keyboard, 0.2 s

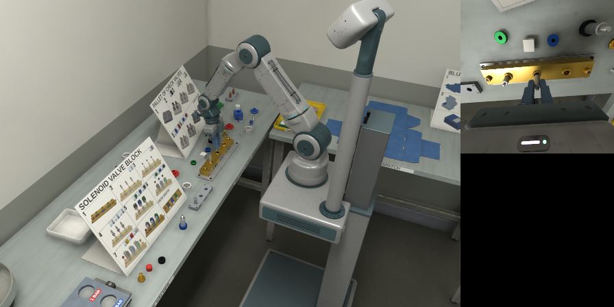R -45 1065 1484, 16 98 -7, 40 0 92, 12. Base. Camera 1148, 1 60 80, 100 -1 0

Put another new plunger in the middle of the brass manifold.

> f5 x12
